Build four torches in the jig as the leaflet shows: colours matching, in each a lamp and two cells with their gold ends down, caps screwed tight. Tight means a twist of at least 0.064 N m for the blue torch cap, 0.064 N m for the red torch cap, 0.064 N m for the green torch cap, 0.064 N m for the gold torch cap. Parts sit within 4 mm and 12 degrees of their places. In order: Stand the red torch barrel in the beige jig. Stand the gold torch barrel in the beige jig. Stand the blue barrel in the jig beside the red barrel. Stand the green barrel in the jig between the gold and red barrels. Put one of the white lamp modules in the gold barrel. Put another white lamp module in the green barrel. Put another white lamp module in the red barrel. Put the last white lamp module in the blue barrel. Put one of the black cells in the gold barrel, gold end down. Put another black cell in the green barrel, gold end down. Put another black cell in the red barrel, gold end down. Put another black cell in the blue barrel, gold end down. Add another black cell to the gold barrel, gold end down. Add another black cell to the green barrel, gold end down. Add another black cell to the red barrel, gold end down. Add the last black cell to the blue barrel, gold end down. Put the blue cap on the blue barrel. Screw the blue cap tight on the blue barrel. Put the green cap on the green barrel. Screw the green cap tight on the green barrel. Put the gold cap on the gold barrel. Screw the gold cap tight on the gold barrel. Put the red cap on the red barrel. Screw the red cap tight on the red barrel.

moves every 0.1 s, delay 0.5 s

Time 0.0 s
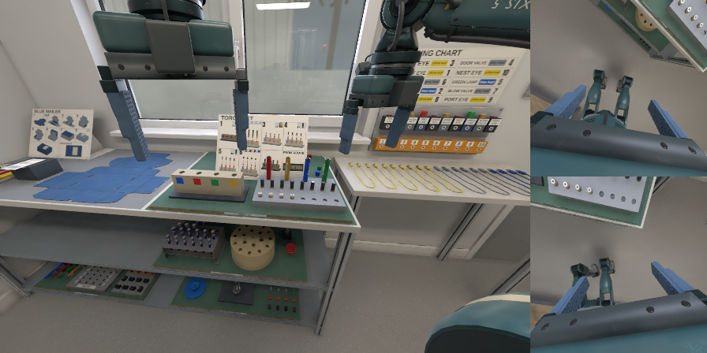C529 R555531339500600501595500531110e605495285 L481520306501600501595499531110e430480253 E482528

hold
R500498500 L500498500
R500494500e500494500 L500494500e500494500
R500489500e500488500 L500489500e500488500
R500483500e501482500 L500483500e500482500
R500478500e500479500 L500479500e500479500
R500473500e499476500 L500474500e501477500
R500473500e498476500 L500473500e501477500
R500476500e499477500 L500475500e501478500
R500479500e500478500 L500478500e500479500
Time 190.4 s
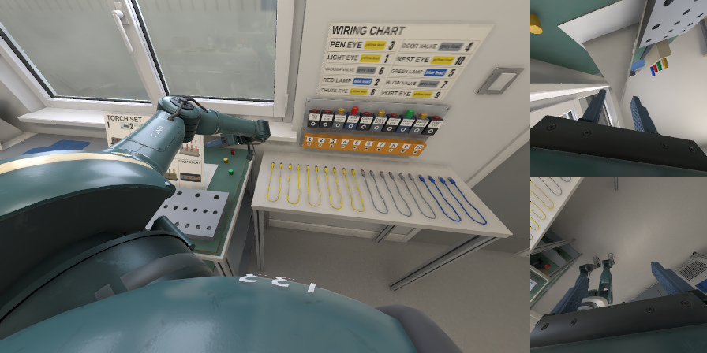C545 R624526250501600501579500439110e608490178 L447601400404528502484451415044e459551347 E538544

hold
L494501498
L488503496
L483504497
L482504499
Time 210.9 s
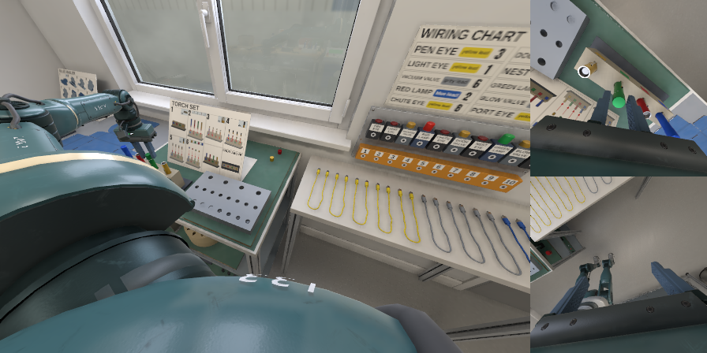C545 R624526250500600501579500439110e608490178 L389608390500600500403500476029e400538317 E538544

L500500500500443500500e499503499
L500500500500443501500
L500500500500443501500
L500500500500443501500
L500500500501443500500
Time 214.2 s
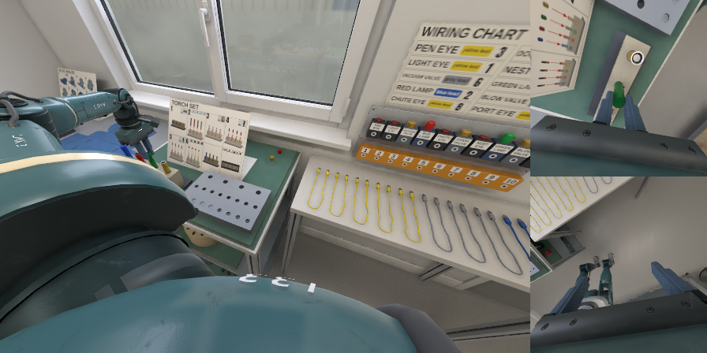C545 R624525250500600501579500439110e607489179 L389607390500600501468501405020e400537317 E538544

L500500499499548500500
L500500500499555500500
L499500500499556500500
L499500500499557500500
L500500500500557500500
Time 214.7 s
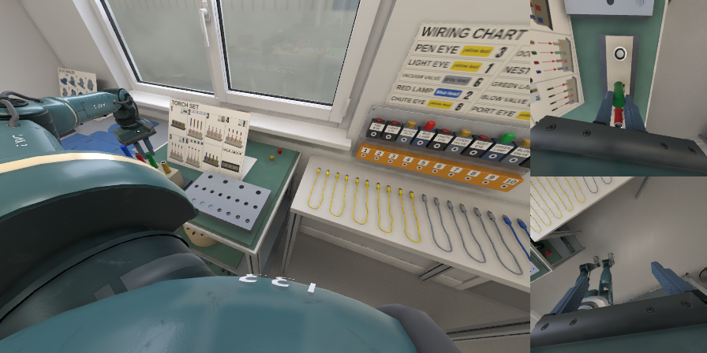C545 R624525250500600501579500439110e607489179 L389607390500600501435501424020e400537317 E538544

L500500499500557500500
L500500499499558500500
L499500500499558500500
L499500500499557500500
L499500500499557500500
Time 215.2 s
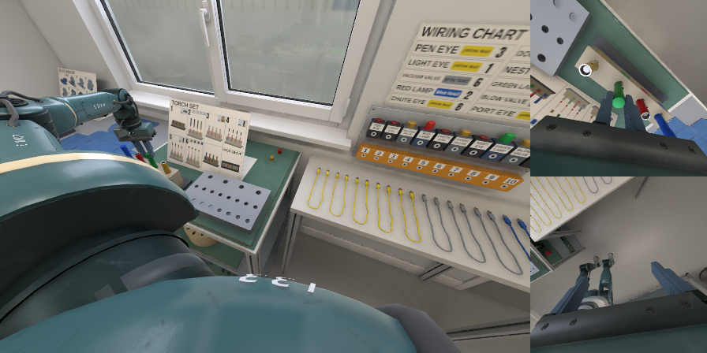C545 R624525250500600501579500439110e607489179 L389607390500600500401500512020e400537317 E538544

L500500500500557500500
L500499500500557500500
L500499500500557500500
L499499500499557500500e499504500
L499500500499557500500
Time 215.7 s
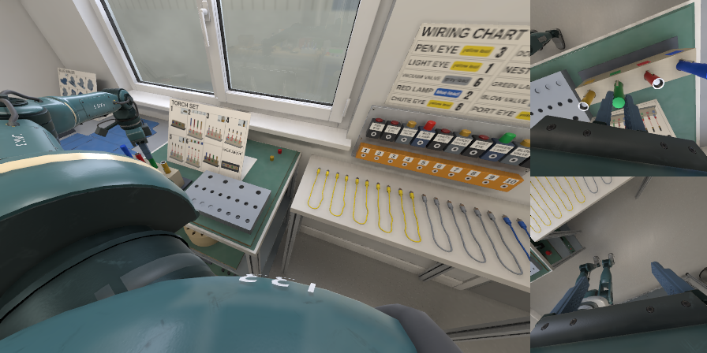C545 R624525250500600501579500439110e607489179 L389607390500600500459500591020e400537317 E538544

L500500500500557500500
L500500500500554500500
L500500500500535500500
hold
L500500500500502500500
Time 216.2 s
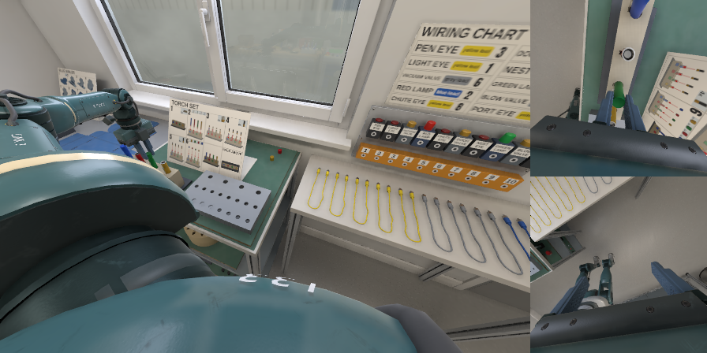C545 R624525250500600501579500439110e607489179 L389607390500600500549500587020e400537317 E538544

hold
hold
L500499500500500500510
L500499500500500500509
hold
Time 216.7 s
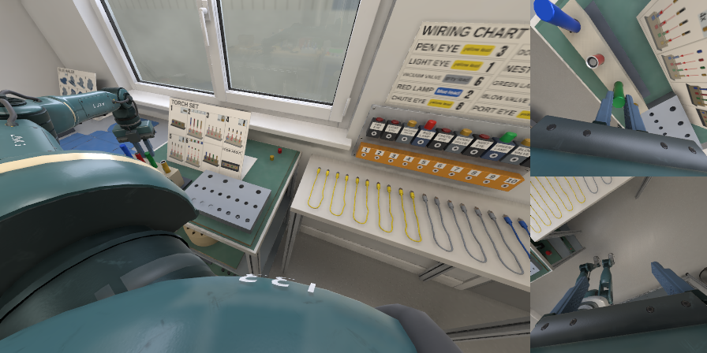C545 R624524250500600501579500439110e607489179 L389607390500600500594500533020e400537317 E538544

hold
L500501500500496500500
L500501500500477500500
L500500500500456501500
L500500500500445501500
L500500500500443500500
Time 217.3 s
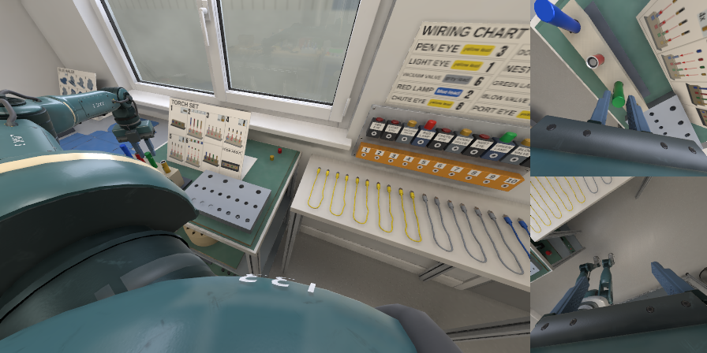C545 R624524250500600501579500439110e607489179 L389606390500600500594500533029e400537317 E538544

L500500500500443500500
L500500500500443500500
L500500500501443501500
L500500500501443501500
L500500500500443500500
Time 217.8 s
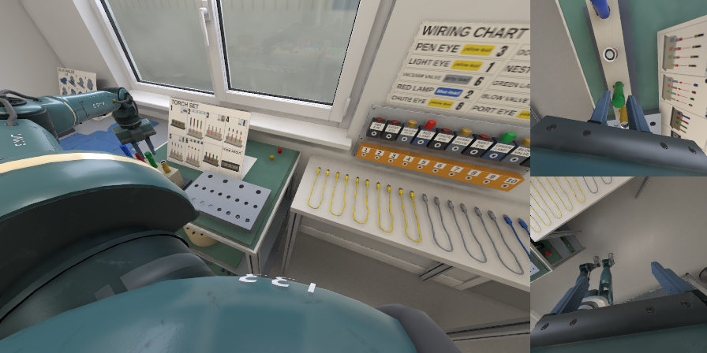C545 R624524250500600501579500439110e607489179 L389607390500600500557500582029e400537317 E538544

L500500500500443500500
L500500500500443501500
L500499500500443501500
L500499500501443500500
L500500500501443500500
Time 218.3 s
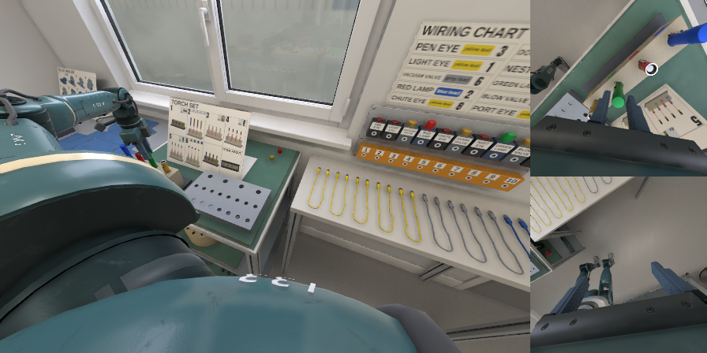C545 R624524250500600501579500439110e607489179 L389607390500600500469500595029e400537317 E538544

L500500500500443501500
L500501500500442501500
L500501500500443500500
L500500500500443500500
L500500500500443500500
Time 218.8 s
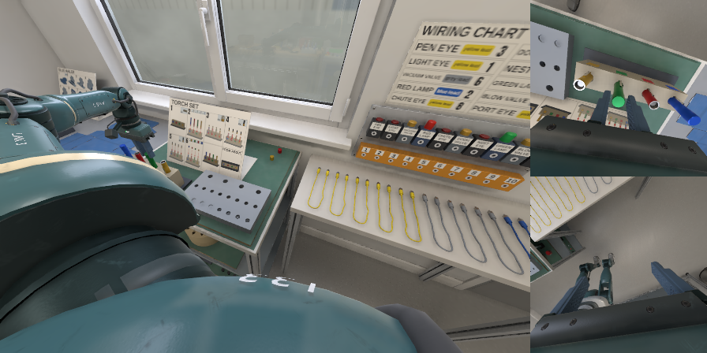C545 R624524250500600501579500439110e607489179 L389606390500600500401500513029e400536317 E538544

L500500500500443501500
L500499500500443501500
L500500499500443501500e498502499
L500500500501443500500
L501500500501442500500
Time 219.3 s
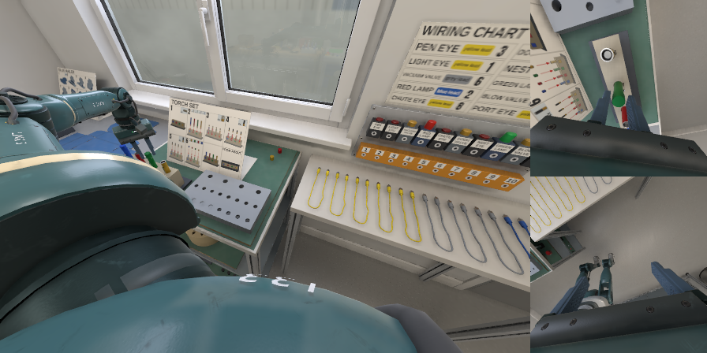C545 R624524250500600501579500439110e607489179 L389607390500600500438500421029e400537317 E538544

L500500500500443501500
L500500500500443500500
L500500500500443500500
L500500500500446500500
L500500500500466500500
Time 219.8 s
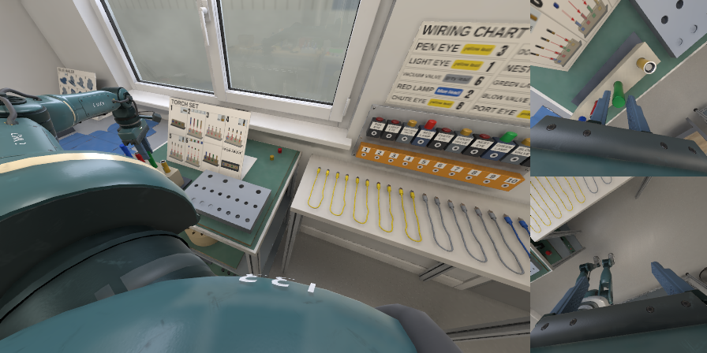C545 R624524250500600501579500439110e607489179 L389606390500600500525500403029e400536317 E538544

L500500500500487500500
hold
L500500500500500500487
hold
hold
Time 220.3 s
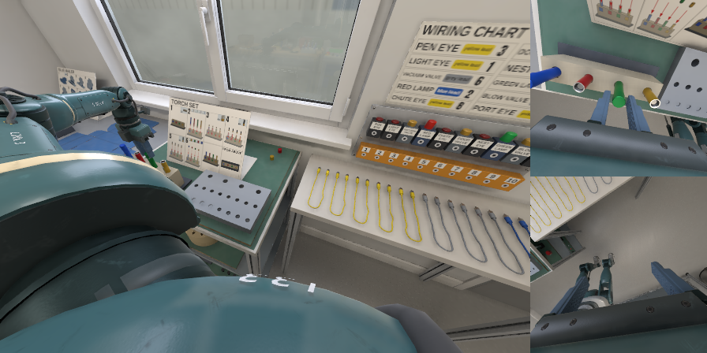C545 R624524250500600501579500439110e607489179 L389606390500600500597500477029e400536317 E538544

hold
hold
L500500500500500500495
hold
hold
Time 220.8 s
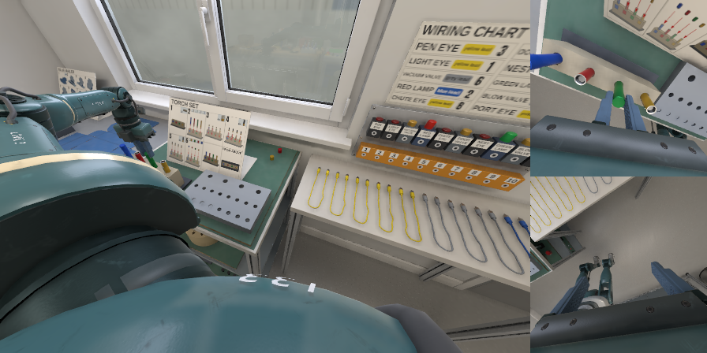C545 R624524250500600501579500439110e607489179 L389606390500600500598500482020e400536317 E538544

L500500500500523500500
L500500500500546500500
L500500500500556500500
L500500500499557500500
L500500500499557500500
L500500500499557499500
L500500499500557499500
L500500499500557500500
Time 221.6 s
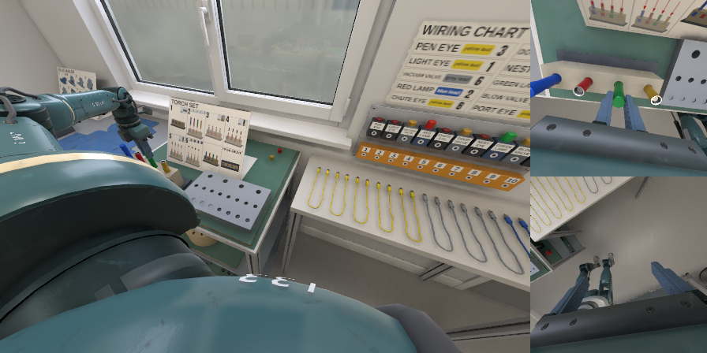C545 R624524250500600501579500439110e607489179 L389606390500600500577500436020e400536317 E538544

L500500499499557500500
L499500500499558500500
L499500500499558500500
L499500500499557500500
L500500499499557500500
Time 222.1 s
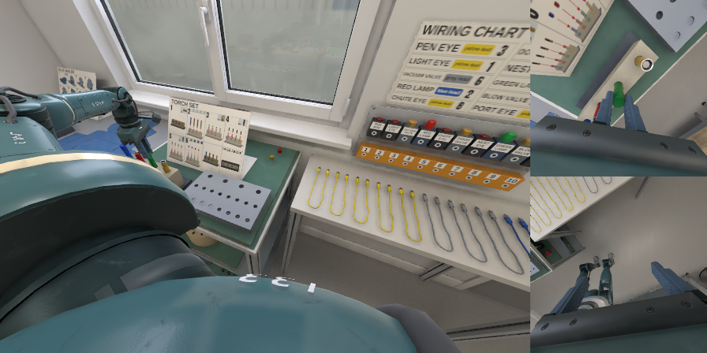C545 R624524250500600501579500439110e607489179 L389606390500600501485501401020e400536317 E538544

L500500499500557500500
L500500499500557500500
L499500500499557500500
L499500500499558500500
L500500500499558500500e499504500
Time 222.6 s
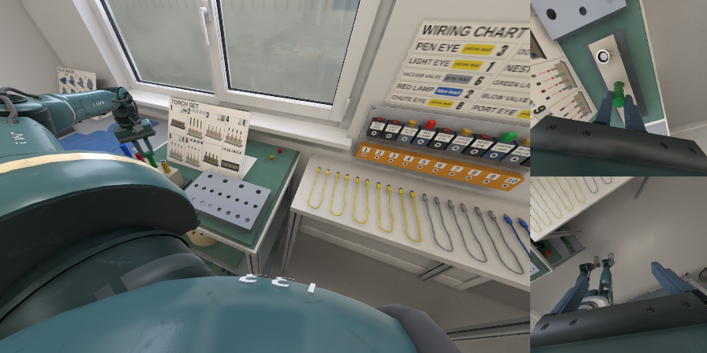C545 R624524250500600501579500439110e607489179 L389606390500600500412500453020e400536317 E538544

L500500500500557500500
L500500500499557500500
L499500500499557500500
L499500500499557500500
L500500499500557499500
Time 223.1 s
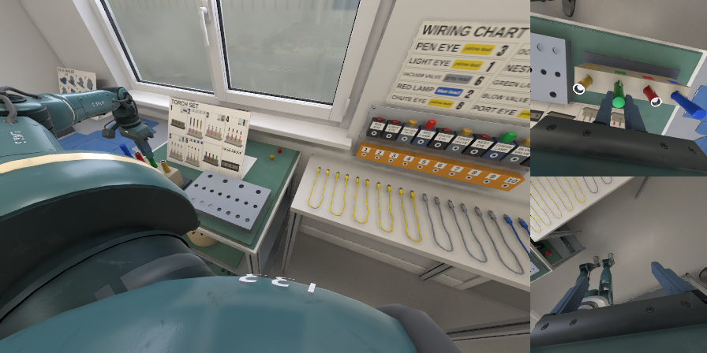C545 R624524250500600501579500439110e607489179 L389606390500600500420500560020e400536317 E538544

L500500499500557500500
L500500500500557500500
L500500500499557500500
L500500500499557500500
L500500500499554500500
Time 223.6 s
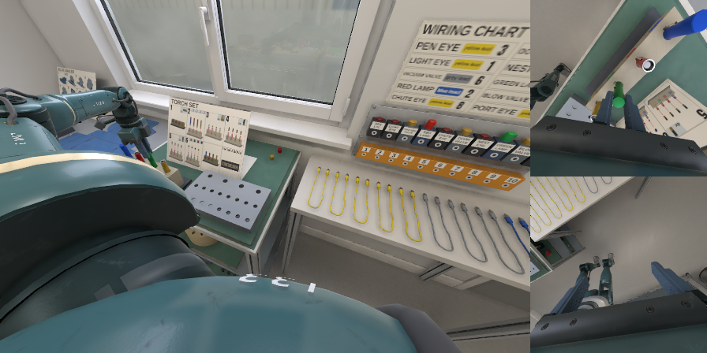C545 R624524250500600501579500439110e607489179 L389606390500600500510500600020e400536317 E538544

L499500500500535500500
L499500499500514500500
hold
L500499500
hold
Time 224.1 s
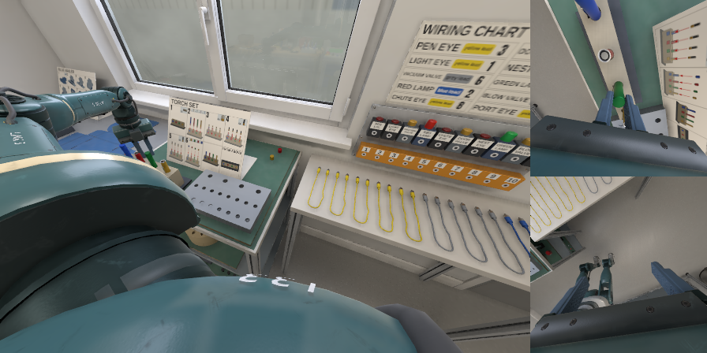C545 R624524250500600501579500439110e607489179 L389606390500600500585500553020e400536317 E538544

hold
hold
hold
hold
hold
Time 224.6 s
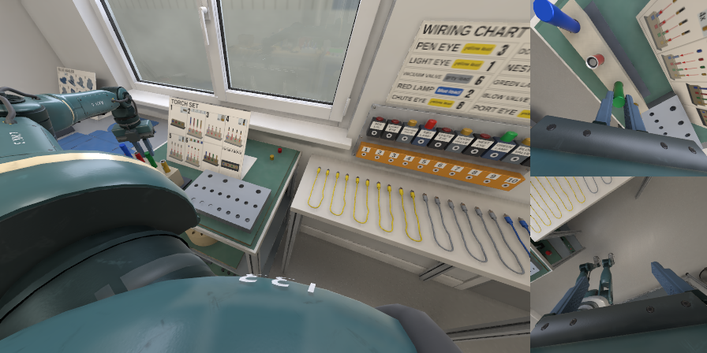C545 R624524250500600501579500439110e607489179 L389606390500600500594500534020e400536317 E538544

hold
L500499500500500500510
L500499500500500500509
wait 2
L500500500500489500500
L500500500500469500500
L500500500500454501500
L500500500500449501500
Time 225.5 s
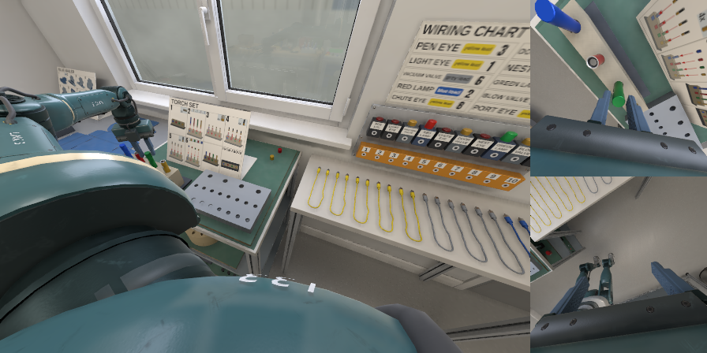C545 R624524250500600501579500439110e607489179 L389606390500600500594500534029e400536317 E538544

L501501500500448500500
L500500500500448500500
L500500500500448500500
L500500500500448501500
L500500500501448501500
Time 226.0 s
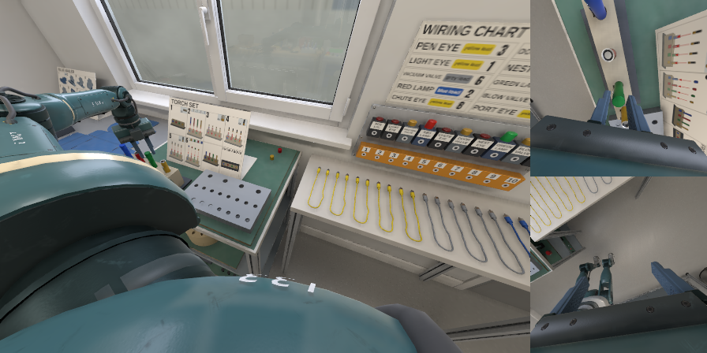C545 R624524250500600501579500439110e607489179 L389606390500600500569500573029e400536317 E538544

L500500500501448500500
L500500500500448500500
L500500500500449500500
L500500500500449501500
L500500500500448501500
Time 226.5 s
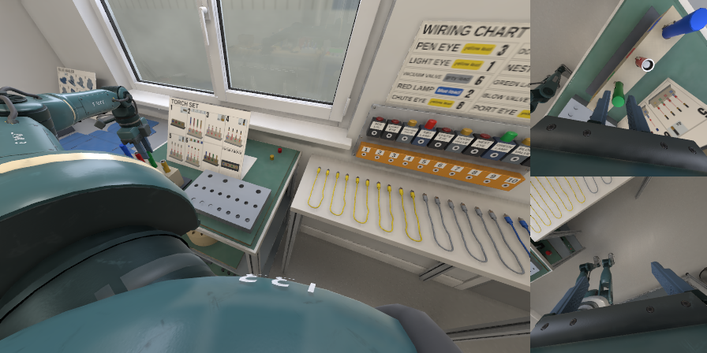C545 R624524250500600501579500439110e607489179 L389606390500600500482500598029e400536317 E538544

L500500500500459500500
L500500500500479500500
hold
hold
L500500499500500500487
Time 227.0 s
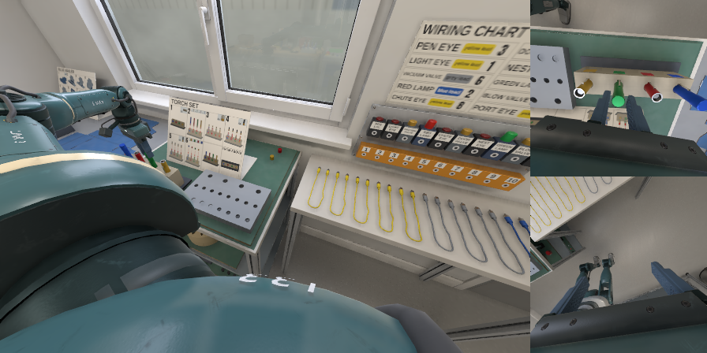C545 R624524250500600501579500439110e607489179 L389606390500600500407500536029e400536317 E538544

hold
hold
hold
hold
L500500500500500500495
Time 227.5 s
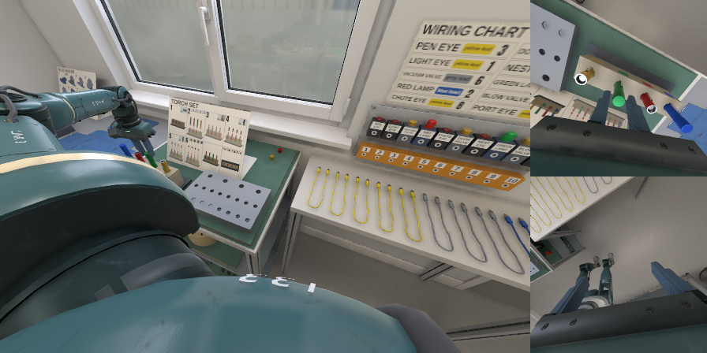C545 R624524250500600501579500439110e607489179 L389606390500600500402500518029e400536317 E538544

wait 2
L500500500500518500500
L500500500500535500500
L500500500500543500500
L500500500500543500500
L500500500500543499500
L500500500500544499500
L500500500500544500500
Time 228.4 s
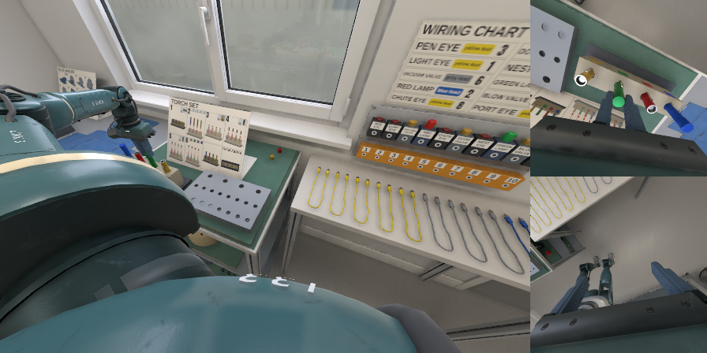C545 R624524250500600501579500439110e607489179 L389606390500600500404500526020e400535317 E538544

L500500500500542500500
L500500500499535500500
L500500500499527500500
L500500500500522500500
L500500500500521499500
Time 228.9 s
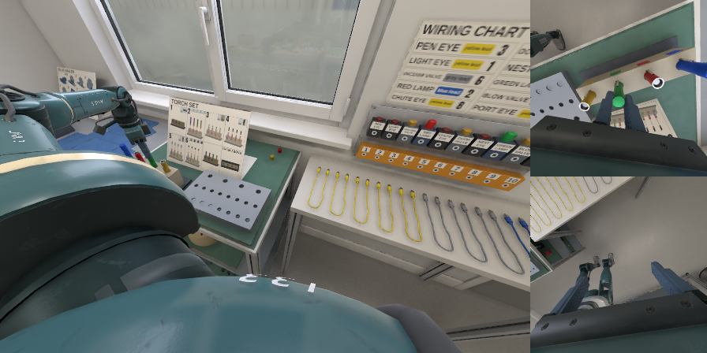C545 R624524250500600501579500439110e607489179 L389606390500600500450500587020e400535317 E538544

L500500500499522499500
L500500500499522500500
L500500500500521500500
L500500500500520500500
L500500500500516500500
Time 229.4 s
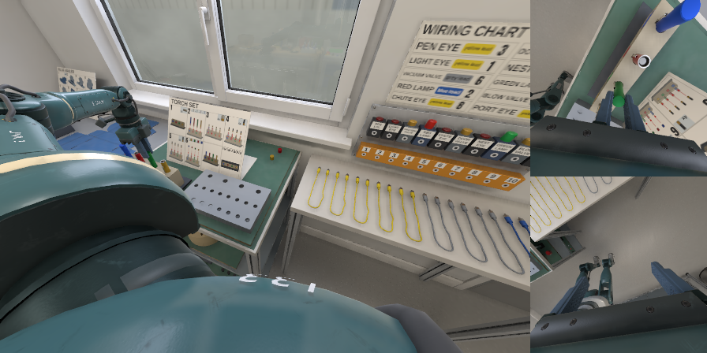C545 R624524250500600501579500439110e607489179 L389606390500600500507500600020e400535317 E538544

L500500500500500500500
hold
hold
hold
hold
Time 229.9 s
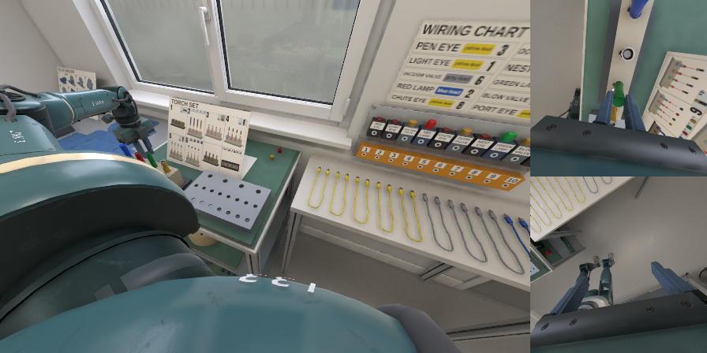C545 R624524250500600501579500439110e607489179 L389606390500600500546500589020e400535317 E538544

L500500500500500500520
hold
hold
hold
hold
hold
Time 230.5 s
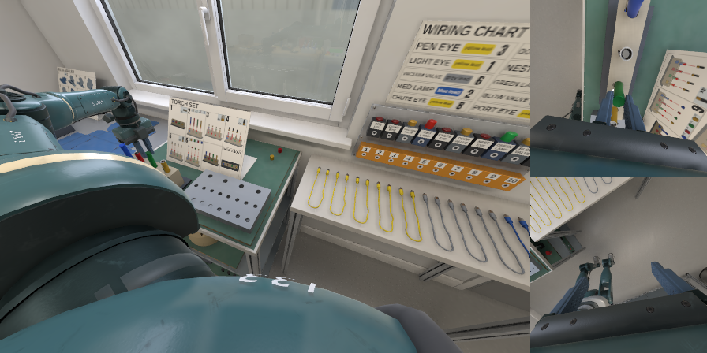C545 R624524250500600501579500439110e607489179 L389606390500600500543500590020e400535317 E538544

L501489500500499500500
L504478499500496499500
L521476493499491497500
L541483486498486495500
L553490482498483495500
L555494481498482494500
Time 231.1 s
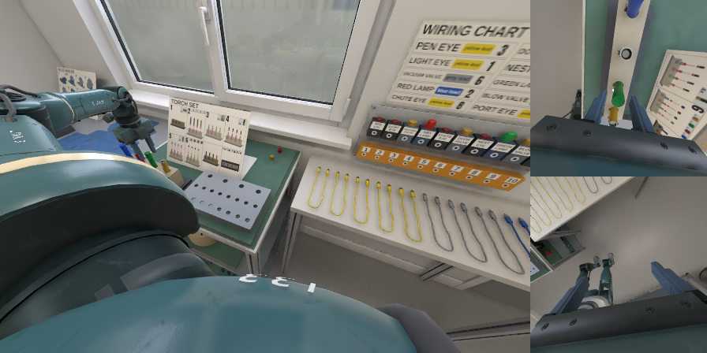C545 R624524250500600501579500439110e607489179 L389606390500600500544500590040e400535317 E538544

L557497482498482494500
L557498485499482494500
L558499487500482493500
L558499489500482493500
L559499491500482493500
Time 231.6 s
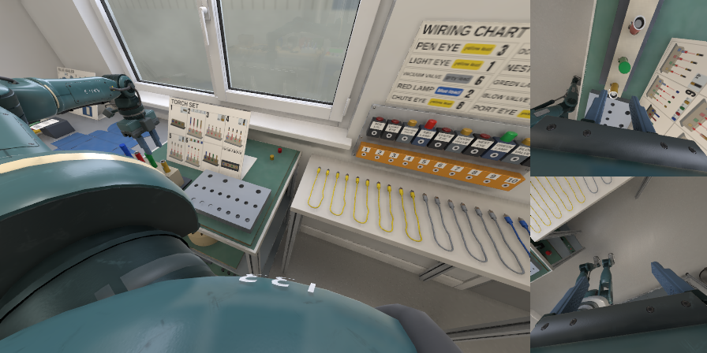C545 R624524250500600501579500439110e607489179 L406596385506600499523500597040e397526311 E538544

L559500495501482494500
L559500499501482494500
L559501502501482494500
L558502506502482494500
L558503510503482494500
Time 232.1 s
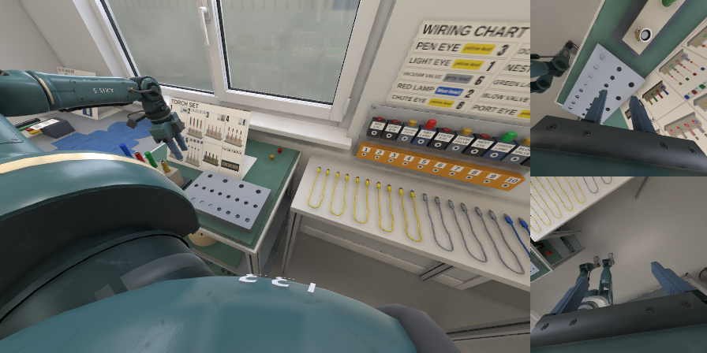C544 R624524250501600501579500439110e607489179 L436595378517598502491500600040e397524310 E538544

L557505515503482494500
L555506520503483494500e529548527
L552508525504482495500e536545526
L551510528505482495500e540539524
L546516531504482495500
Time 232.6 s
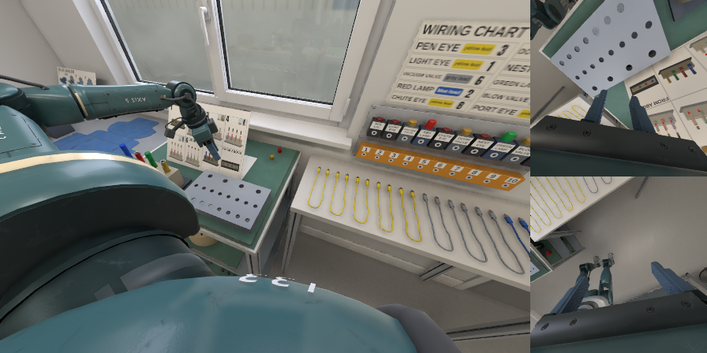C545 R624524250501600501579500439110e607489179 L463596378525596510463500593040e400533317 E538544

L541519535505482496500
L535525539505482496500
L529530540505482496500
L520536541506483497500
L513539541506483497500
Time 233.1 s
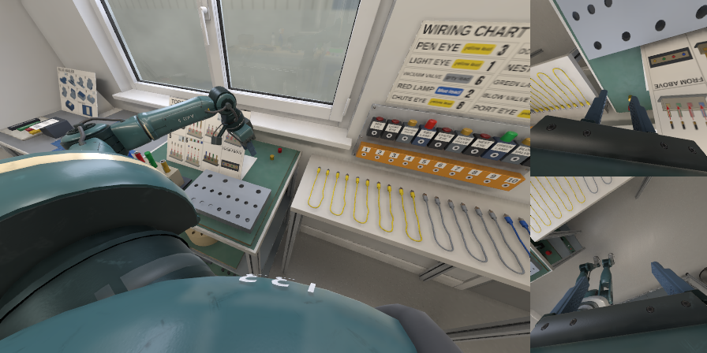C545 R624524250501600501579500439110e607489179 L494600391529592526433500575040e421560333 E538544

L507542540506482497500
L503540537506482498500
L500532529507482498500
L499522521507483499500
L497513511504489499500
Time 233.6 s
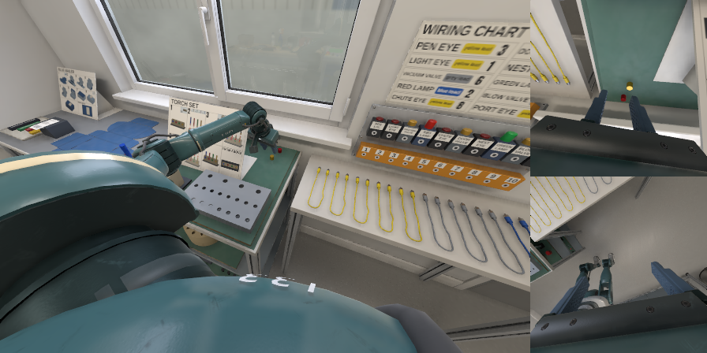C545 R624524250501600501579500439110e607489179 L510615411524588541413500550040e443572338 E538544

hold
L496502501501499500500
hold
hold
hold
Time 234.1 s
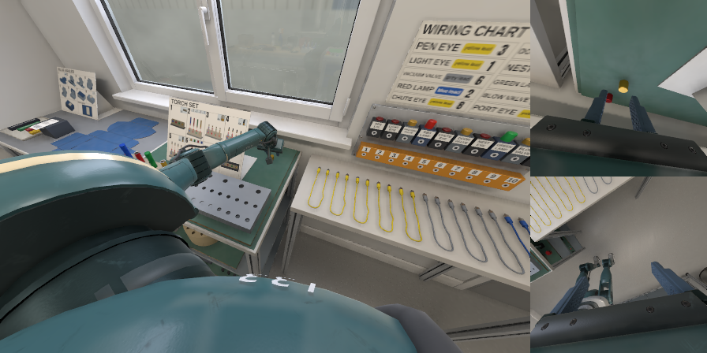C545 R624524250501600501579500439110e607489179 L512630425513583555403500524040e456577338 E538544

L500500500
L500503501500498500500
L501508504500494500500
L501513507500491500500
L500515509500490500500
L499514509500489500500e527494502
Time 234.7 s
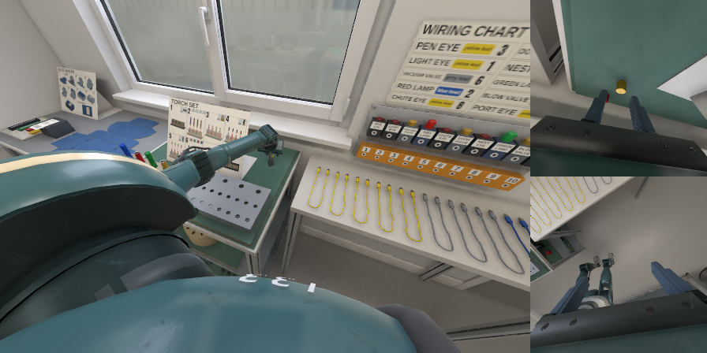C545 R624524250500600501579500439110e607489179 L511631426511582557402500520040e457577338 E538544

L498512508500489500500e526490503
L499507507500492500500
L499504503
hold
L499500500
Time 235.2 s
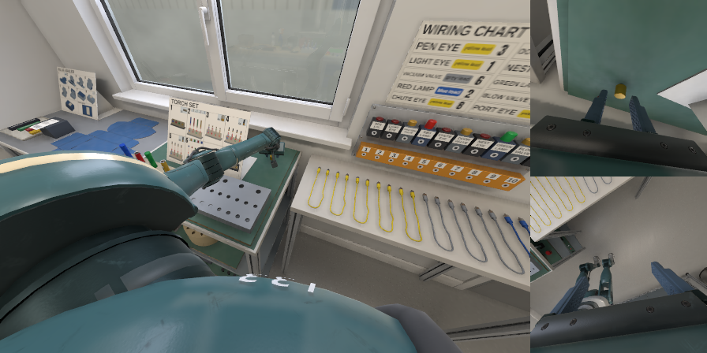C545 R624524250500600501579500439110e607489179 L512636429505582557400500509040e465577338 E538544

L500500500500500500476
L500500500
hold
hold
hold
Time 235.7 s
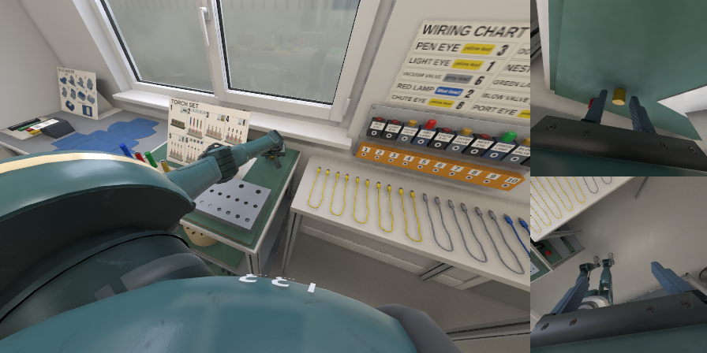C545 R624524250500600501579500439110e607489179 L511640431499582557400500498040e473574338 E538544

hold
L500500500500500500495
hold
hold
hold
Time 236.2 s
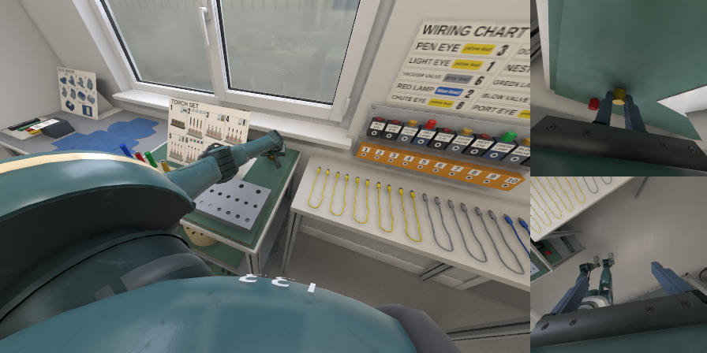C545 R624524250500600501579500439110e607489179 L511640431499582557400500498020e473574338 E538544

hold
L500489500
L500476500e483491507
L499460500e478485511
L499452497500499500500
L496451485500496500500
L492457471500494500500
L484465462500492501500
L476471458499491500500
L469477457499490500500
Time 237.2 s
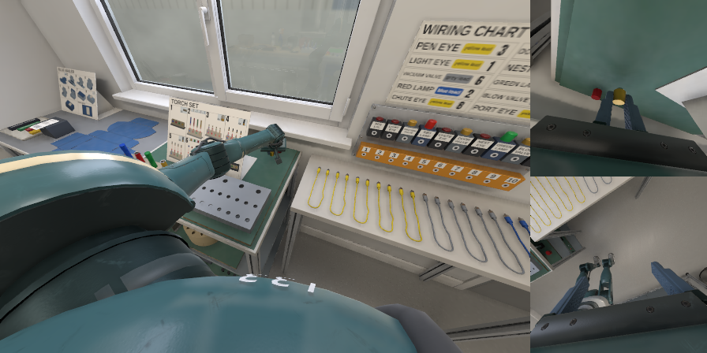C545 R624524250500600501579500439110e607489179 L511628431499582557400500498020e465570341 E538544

L465481458499490500500
L461484459499490500500
L458486462499491500500
L454489465499491501500
L451491468499490501500
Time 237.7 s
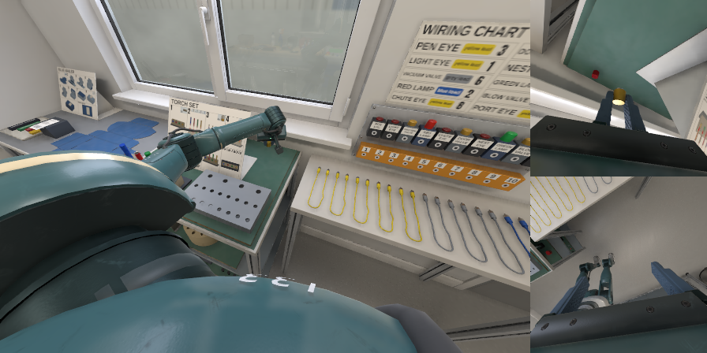C545 R624524250500600501579500439110e607489179 L505609417493581558401500487020e448567341 E538544

L449492472499490500500
L447493476499490500500
L445494481500491500500
L443496486500491500500
L442497491499491500500
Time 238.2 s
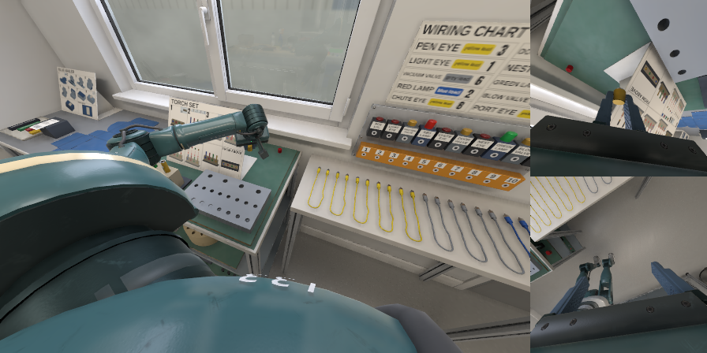C545 R624524250500600501579500439110e607489179 L482600395482582555405500470020e421559333 E538544

L442498494499490500500
L442499498500490500500
L442500501500491500500
L442501504500491500500
L443502506500491500500
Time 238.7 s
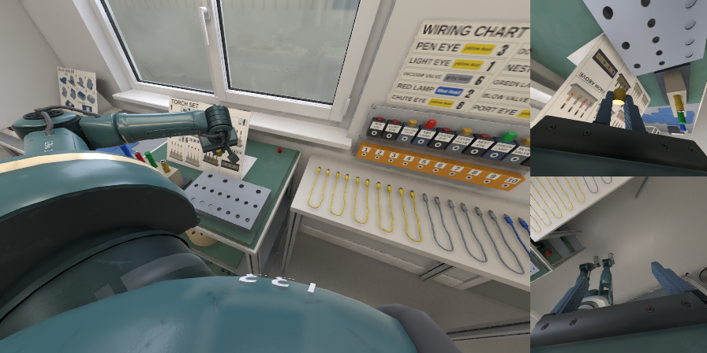C545 R624524250500600501579500439110e607489179 L457597384474581552410500456020e404543322 E538544

L444504507500491500500
L447506508500491500500
L459507506500491500500
L473507504500492501500
L487505502500494501500
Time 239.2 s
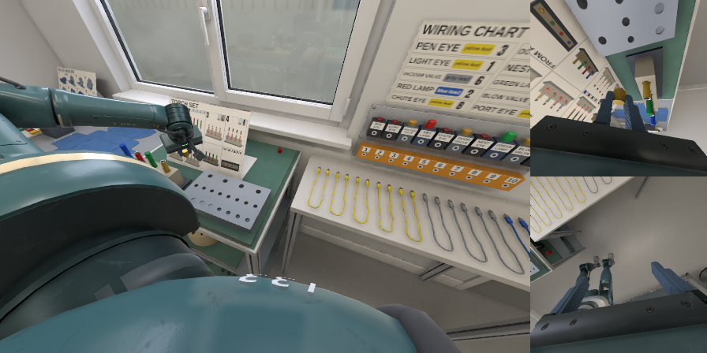C544 R624524250500600501579500439110e607489179 L424597384466582546420500440020e396521307 E538544

hold
hold
hold
L504502495
L506505492
